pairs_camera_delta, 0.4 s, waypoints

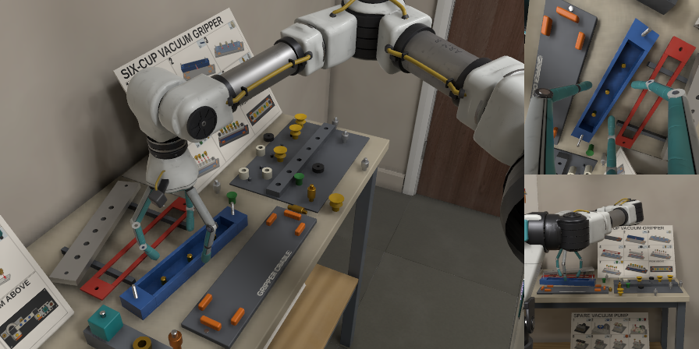R -140 126 893, 2 81 58, -81 -33 49, 87, tips 0 -50 200, 44 25 199, -44 25 199. Base. Camera 659, -2 -81 -59

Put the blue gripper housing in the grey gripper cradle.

position x=+1 y=+13 z=+10 rotation rx=+0.5 ry=-0.1 rz=+0.1 grip=+1 thumb thumb_x=+0 thumb_y=+0 thumb_z=+0 index index_x=+0 index_y=+0 index_z=+0 middle middle_x=+0 middle_y=+0 middle_z=+0 | base forward=+0 left=+0 turn_left=+0.0
